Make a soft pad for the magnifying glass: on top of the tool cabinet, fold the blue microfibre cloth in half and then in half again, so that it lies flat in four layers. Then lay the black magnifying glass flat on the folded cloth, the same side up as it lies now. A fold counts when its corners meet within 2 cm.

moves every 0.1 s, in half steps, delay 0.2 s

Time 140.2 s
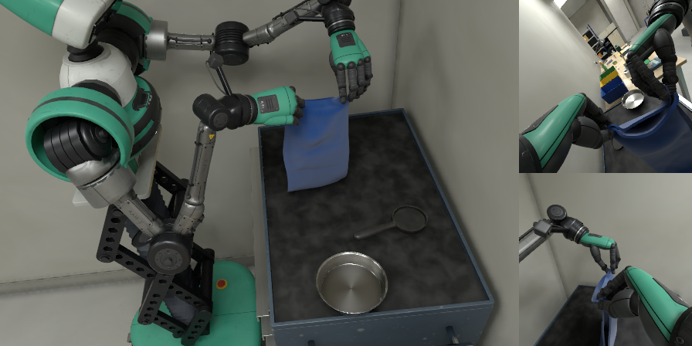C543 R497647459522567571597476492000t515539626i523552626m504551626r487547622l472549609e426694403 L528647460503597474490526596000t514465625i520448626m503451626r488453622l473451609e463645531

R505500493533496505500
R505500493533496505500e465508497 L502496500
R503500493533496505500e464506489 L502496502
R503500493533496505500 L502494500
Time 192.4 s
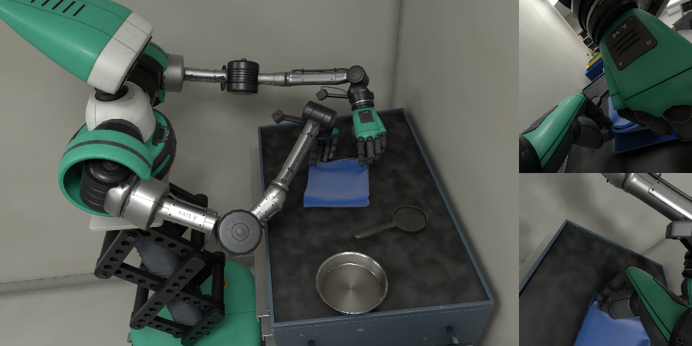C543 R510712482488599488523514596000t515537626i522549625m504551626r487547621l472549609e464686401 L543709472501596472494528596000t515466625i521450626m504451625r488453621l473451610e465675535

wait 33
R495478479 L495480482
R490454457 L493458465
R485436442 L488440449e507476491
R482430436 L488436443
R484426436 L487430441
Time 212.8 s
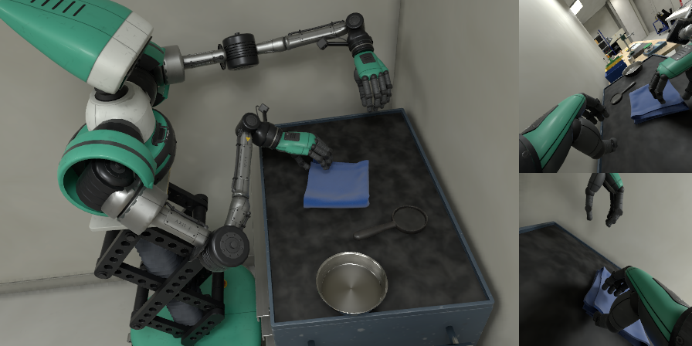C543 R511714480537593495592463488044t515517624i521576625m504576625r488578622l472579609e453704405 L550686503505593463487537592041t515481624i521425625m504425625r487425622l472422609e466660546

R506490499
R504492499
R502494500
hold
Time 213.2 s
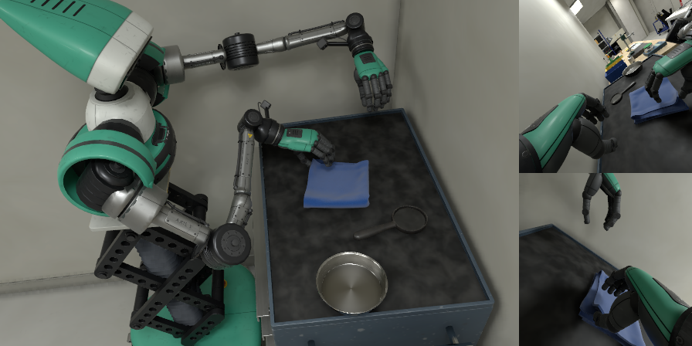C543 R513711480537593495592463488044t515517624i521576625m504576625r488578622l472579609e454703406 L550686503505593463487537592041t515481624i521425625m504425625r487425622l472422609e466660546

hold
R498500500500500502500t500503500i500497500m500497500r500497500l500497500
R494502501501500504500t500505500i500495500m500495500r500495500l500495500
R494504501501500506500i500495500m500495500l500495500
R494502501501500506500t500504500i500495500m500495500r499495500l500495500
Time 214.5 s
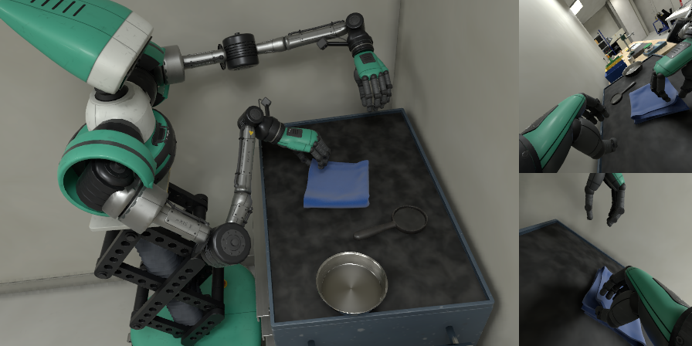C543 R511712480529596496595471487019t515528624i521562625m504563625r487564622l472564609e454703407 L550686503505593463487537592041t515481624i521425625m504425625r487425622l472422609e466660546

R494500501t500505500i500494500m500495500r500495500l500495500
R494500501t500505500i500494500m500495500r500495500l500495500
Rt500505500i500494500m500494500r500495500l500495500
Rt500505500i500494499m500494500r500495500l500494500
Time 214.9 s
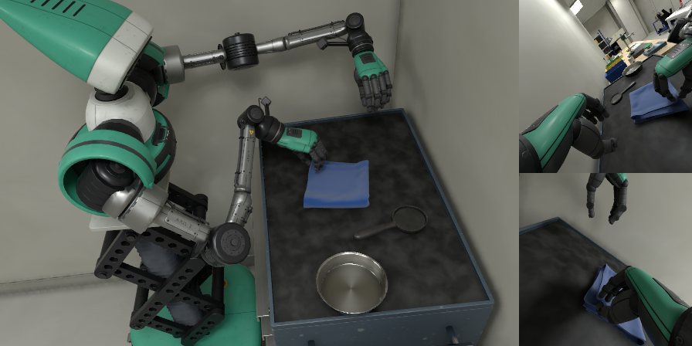C543 R509712481526597497596474487007t515534624i521556626m504556626r487557622l472558609e454703408 L550686503505593463487537592041t515481624i521425625m504425625r487425622l472422609e466660546

Rt500506500i500494499m500494500r500495500l500494500
R500498502t500507499r500494500
R501498504t500507499i500497499m500498499
R501498506t501511497i499494498m501496498
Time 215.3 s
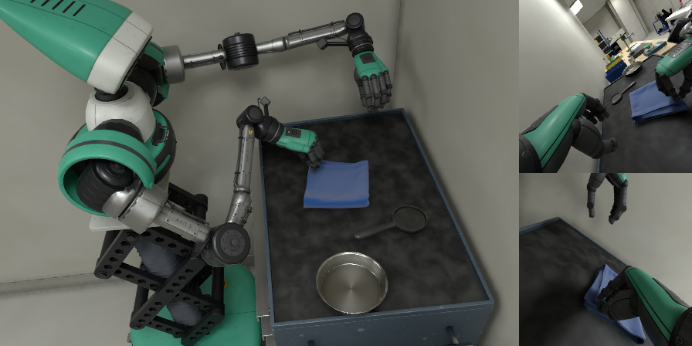C543 R509712481526597497596474487000t515537625i521551626m504550626r487551622l472551610e454704408 L550686503505593463487537592041t515481624i521425625m504425625r487425622l472422609e466660546

R501500506t501516494i499491496m501495497
R501500506t502519493i499490496m501494497
R501502506
hold
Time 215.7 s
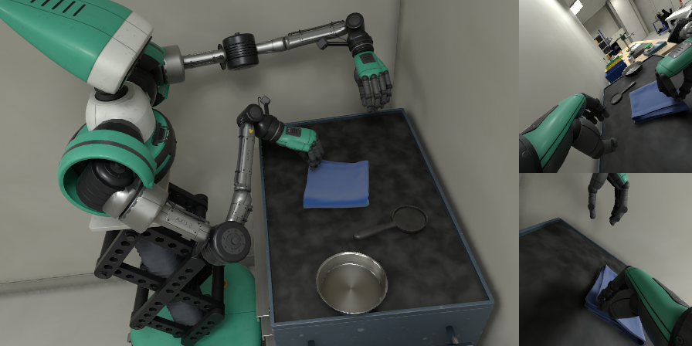C543 R509712482526597497596474487000t515538626i521550626m504549626r487547622l472549609e454703409 L550686503505593463487537592041t515481624i521425625m504425625r487425622l472422609e466660546

hold
hold
R496500501t501512496i499495498m500500499r499505502l498505501
R494500501t499488502i500519504m499523504r498523505l495523503
R492498501t499459500i501544502m499546502r499549502l498542498
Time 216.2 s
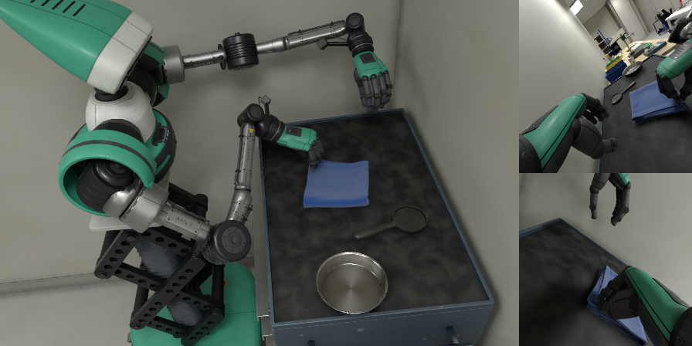C543 R509713483526597497596474487000t515538625i522550626m504549626r487547622l472549609e454703410 L550686503505593463487537592041t515481624i521425625m504425625r487425622l472422609e466660546

R492498503t500450498i500547499m500547499r500550498l502543494
R492498503i499531497r502533495l504529492
R492498501i499518495m501516496r502515496l503513494
R492498501l501507496
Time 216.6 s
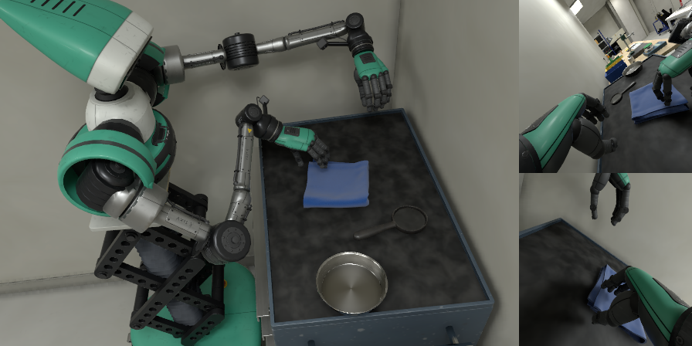C543 R508713483526597497596474487070t514504627i522588629m503591629r485592626l469589609e454704410 L550686503505593463487537592041t515481624i521425625m504425625r487425622l472422609e466660546

R494496501l501504498
R494484501i500501500m500501500
R494470501e513486504
R494458499500498502500
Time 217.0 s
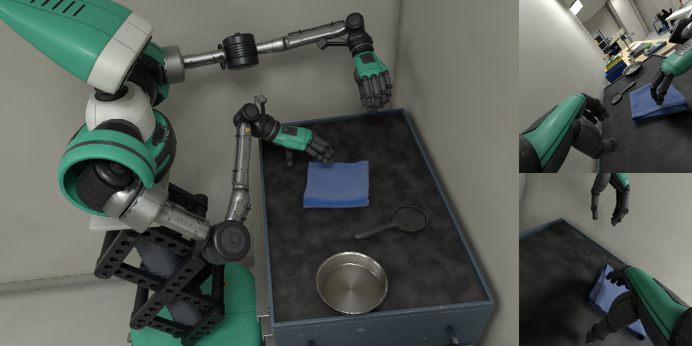C543 R507712483526597497596474487096t515488623i521606624m504606625r487607622l472602604e453704410 L550686503505593463487537592041t515481624i521425625m504425625r487425622l472422609e466660546

R499452492499494504500
R512458482499488506500
R524470470498480510500
R534482459498474512500
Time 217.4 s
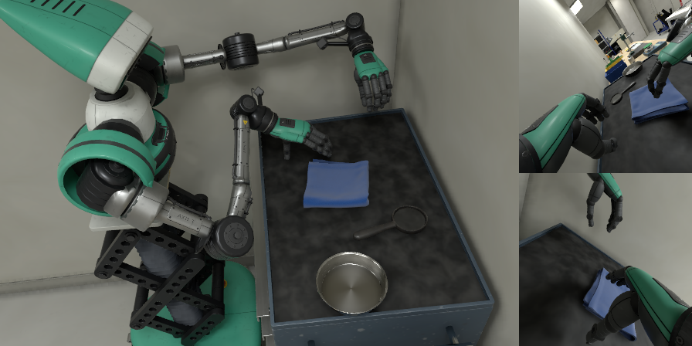C543 R506704483525597497596475489096t515488623i521606624m504606625r487607622l472604602e456701411 L550686503505593463487537592041t515481624i521425625m504425625r487425622l472422609e466660546

R543490451498470514500
R545494451500468514500
R545492451500468514500
R545492451498468514500
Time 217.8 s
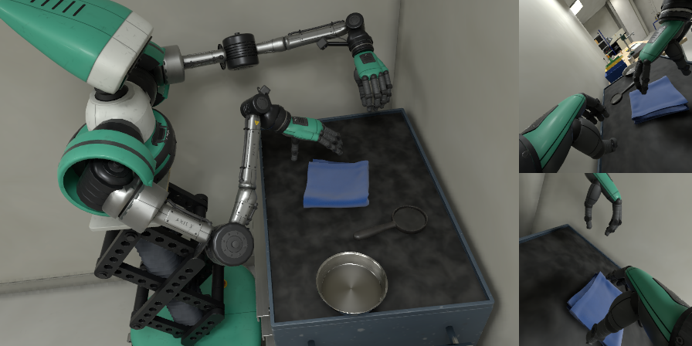C543 R512700475516599499598484507096t515488623i521606624m504606625r487607622l472604602e457698403 L550686502505593463487537592041t515481624i521425625m504425625r487425622l472422609e466660546

R547494451498468514500
R549496450500466512500
R551498448499466510500
R556502443499466506500
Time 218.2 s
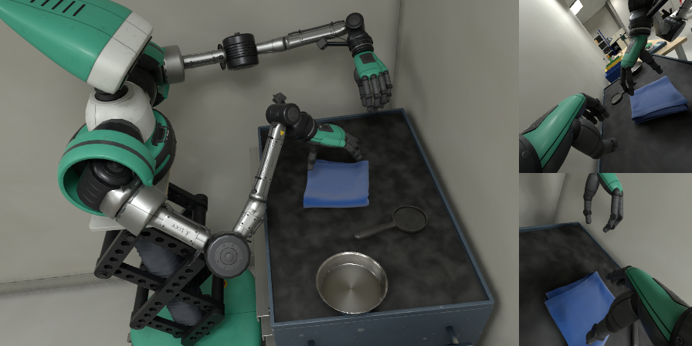C543 R522699465505600500595495531096t515488623i521606624m504606625r487607622l472604602e457695395 L550686503505593463487537592041t515481624i521425625m504425625r487425622l472422609e466660546

R560506443500466502500
R562508440500464500500
R562512440500464500500
R564510440500464500500
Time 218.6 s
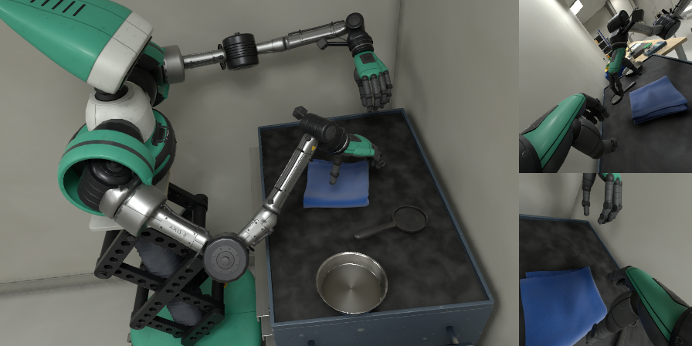C543 R534700453500600500584500554096t515488623i521606624m504606625r487607622l472605602e458690390 L550686503505593463487537592041t515481624i521425625m504425625r487425622l472422609e466660546

R564510442500464498500
R564510442500464498500
R561510445500466498500
R550508454500472498500
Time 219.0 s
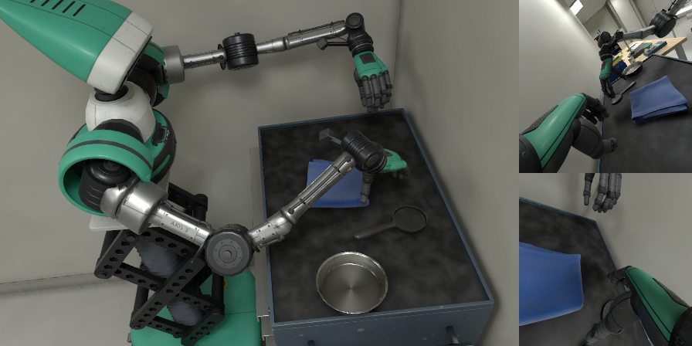C543 R547702441499600500567501574096t515488623i521606624m504606625r487607622l472605602e462684391 L550686502505593463487537592041t515481624i521425625m504425625r487425622l472422609e466660546

R535506466500480498500
R517504481500490498500
hold
R500500498
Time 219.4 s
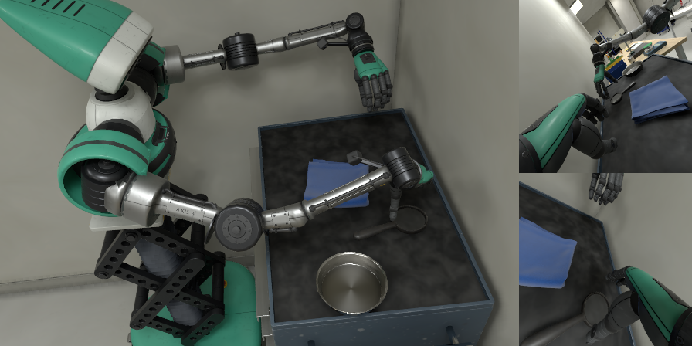C543 R558704431500600500551500586096t515488623i521606624m504606625r487607622l472605602e469672398 L550686502505593463487537592041t515481624i521425625m504425625r487425622l472422609e466660546

hold
hold
R502514500
R502528500
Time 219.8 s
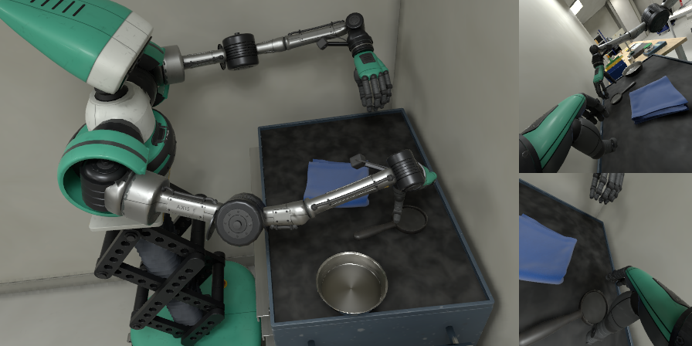C543 R559704430500600500549500587096t515488623i521606624m504606625r487607622l472605602e469671399 L550686502505593463487537592041t515481624i521425625m504425625r487425622l472422609e466660546

R502542500
R504548499
R504548499
R502540500
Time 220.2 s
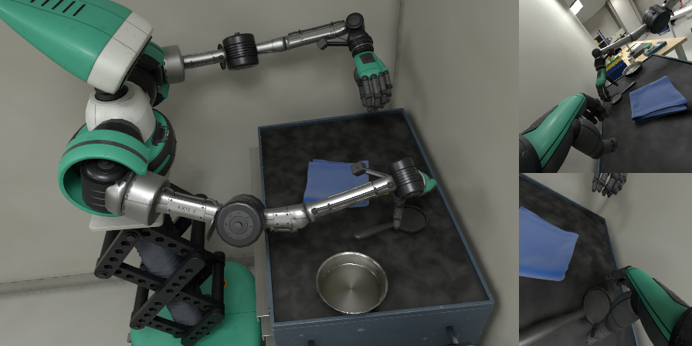C543 R560711430500600500549500587096t515488623i521606624m504606625r487607622l472605602e469673399 L550686503505593463487537592041t515481624i521425625m504425625r487425622l472422609e466660546

R500530500
R500520500
hold
R498502500
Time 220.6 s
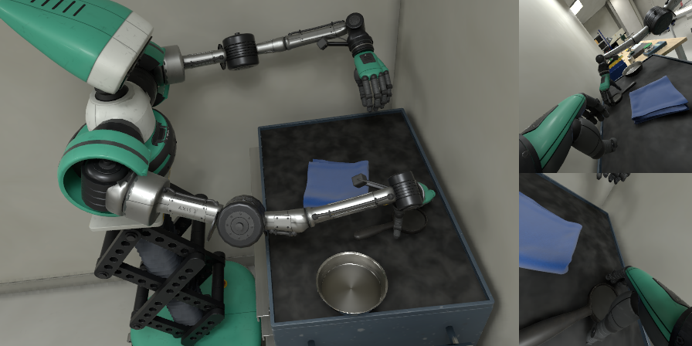C543 R560718430500600500550500587096t515488623i521606624m504606625r487607622l472605602e468675401 L550686502505593463487537592041t515481624i521425625m504425625r487425622l472422609e466660546

hold
hold
Rt500502501i500498501m500497500r500497500l500498501
Rt500504501i500496501m500495500r500495500l500497502
Rt500505501i500496501m500495500r500495500
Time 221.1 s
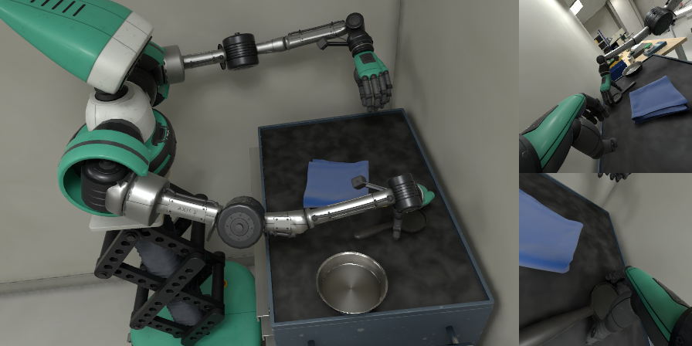C543 R560719430500600500550500587096t515488623i521606624m504606625r487607622l472604602e468676401 L550686502505593463487537592041t515481624i521425625m504425625r487425622l472422609e466660546

Rt500507501i500494500m500495500r500495500
Ri500495500m500495500r500495500l500497502
Ri500495500m500495500r500495500l500496502
Ri500495500m500495500r500495500
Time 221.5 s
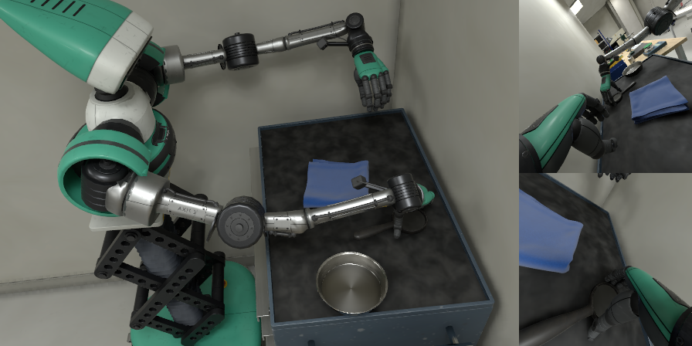C543 R560719430500600500550500587090t515494624i521598625m504600625r488600622l472601604e468676401 L550686503505593463487537592041t515481624i521425625m504425625r487425622l472422609e466660546

Ri500495500m500495500r500495500l500498501
Ri500495500m500495500r500495500l500498501
Rt500501499i500495500m500495500r500495500
Rt500503500i500495500m500499500r500495500l500497501
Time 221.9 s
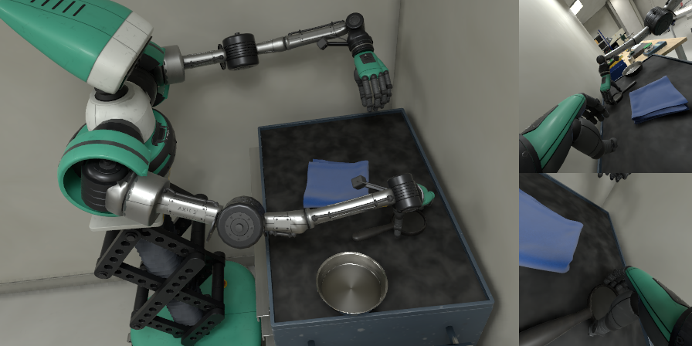C543 R560719430500600500550500587081t515497625i521592625m504594625r488593622l472598606e468676401 L550686503505593463487537592041t515481624i521425625m504425625r487425622l472422609e466660546

Rt500499500i500495500m500501500r500495500l500496501
Ri500499500r500501500l500498501
Rt500510501i500497500m500497500r500499500l500495502
Rt500521501i500494500m500494500l500493502
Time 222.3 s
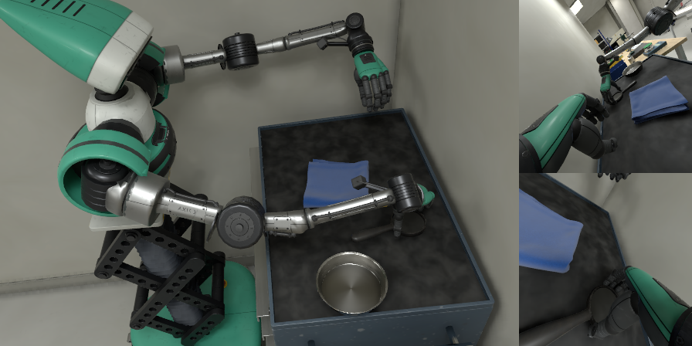C543 R560719430500600500550500587080t515495624i521587625m504593625r488588622l472593607e468676401 L550686502505593463487537592041t515481624i521425625m504425625r487425622l472422609e466660546

Rt500525501i500488500m500493500r500497500
Rt500522501i499487500r500496500
Ri499486499m500492499
Rt500522500
Rr501496500
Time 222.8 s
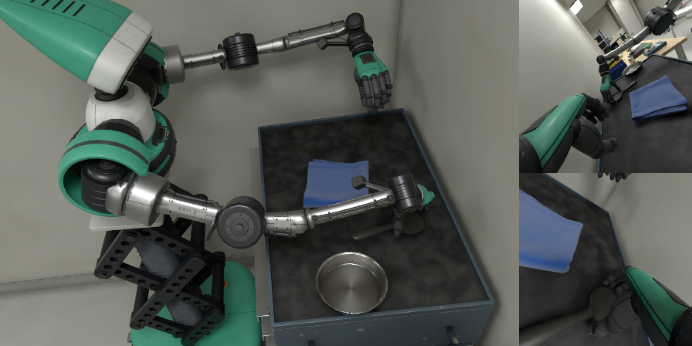C543 R560719430500600500550500587075t516499625i521587625m504592625r487590622l472586609e468676401 L550686502505593463487537592041t515481624i521425625m504425625r487425622l472422609e466660546

hold
R500498500
R500488500
R498476502
R491460509
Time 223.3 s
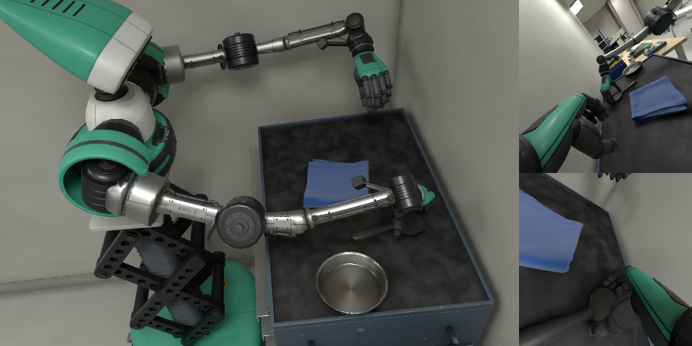C543 R560719430500600500550500587075t516499625i521586625m503591625r487589622l472586609e468676401 L550686502505593463487537592041t515481624i521425625m504425625r487425622l472422609e466660546

R483450521t498523500i500488500m501494500r500496500
R471448535500498500500
R461452548500494502500
R452464562500488502500e492514489
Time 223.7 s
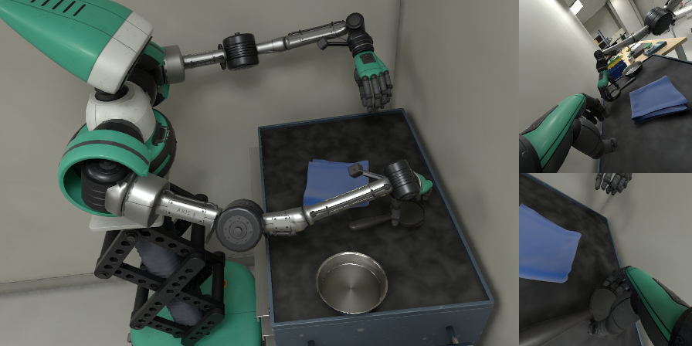C543 R558711433501600500550500587074t515499625i521585625m504591625r487589622l472586609e468676399 L550686502505593463487537592041t515481624i521425625m504425625r487425622l472422609e466660546

R447480568500484502500
R444490573500480500500
R443494577500478500500
R442500575500478502500
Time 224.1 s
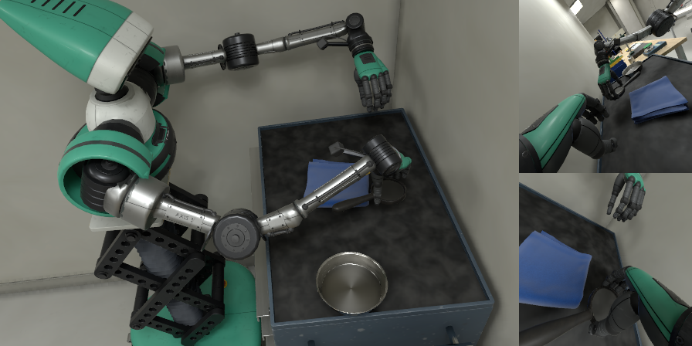C543 R547705446500600500541500591074t515499625i521585626m504591625r487589622l472586609e466680397 L550686502505593463487537592041t515481624i521425625m504425625r487425622l472422609e466661546

R445504569500482502500
R454508559500488500500
R463514548500492500500
R475514534
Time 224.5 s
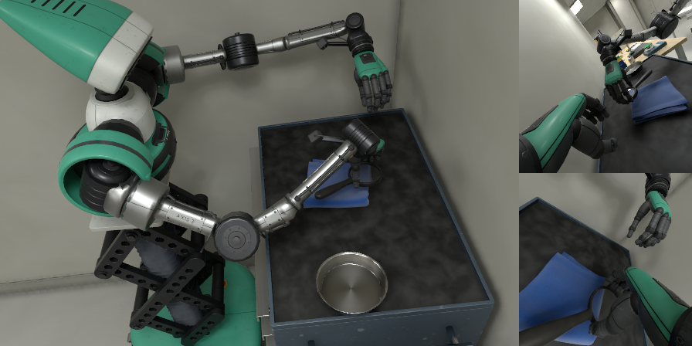C543 R536705461500600500528500596074t515499625i521585626m504591625r487589622l472586609e464685399 L550686503505593463487537592041t515481624i521425625m504425625r487425622l472422609e466661546

R483512523t500522500
R490506512502500502500
hold
hold
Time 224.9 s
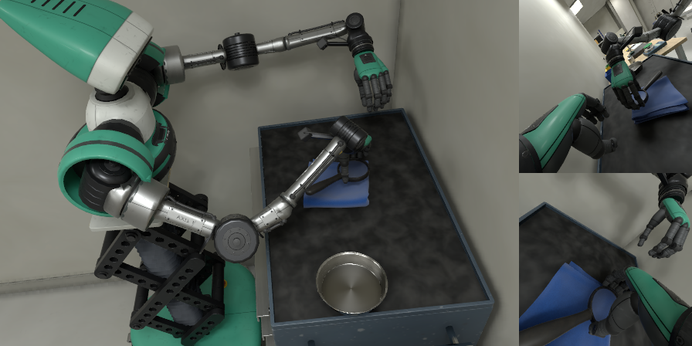C543 R531708468500600500525500597074t515499625i521585626m504591625r487589622l472586609e463688401 L550686503505593463487537592041t515481624i521425625m504425625r487425622l472422609e466661546

hold
R500510502
R501520504
R499522506
R499516506
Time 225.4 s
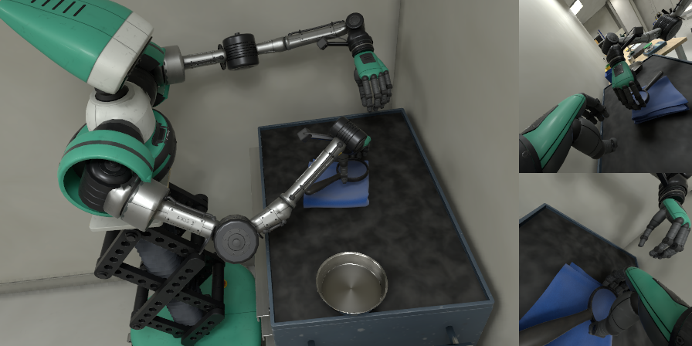C543 R530709468500600501526499597074t515499625i521585626m504591625r487589622l472586609e463689401 L550686502505593463487537592041t515481624i521425625m504425625r487425622l472422609e466661546

R499512504
R500508502
hold
hold
